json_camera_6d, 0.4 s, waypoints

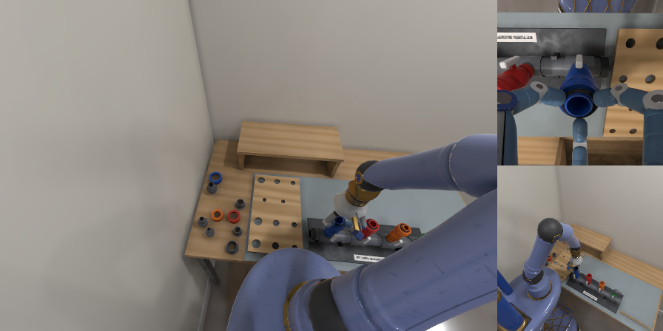R 290 178 701, 1 61 79, -81 -46 36, 36, tips 0 -27 133, 22 12 133, -22 13 133. Base. Camera 842, 0 -62 -79
{"arm": {"position": [0.290, 0.178, 0.701], "rotation": [-0.580, 0.648, -0.494, -0.815, -0.457, 0.357], "gripper": 0.036, "thumb": [0.000, -0.027, 0.133], "index": [0.022, 0.012, 0.133], "middle": [-0.022, 0.013, 0.133]}, "base": [0.000, 0.000, 0.000]}

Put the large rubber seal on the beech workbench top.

{"arm": {"position": [0.290, 0.171, 0.692], "rotation": [-0.579, 0.649, -0.494, -0.815, -0.457, 0.357], "gripper": 0.021, "thumb": [0.000, -0.023, 0.131], "index": [0.017, 0.010, 0.130], "middle": [-0.016, 0.010, 0.130]}, "base": [0.000, 0.000, 0.000]}
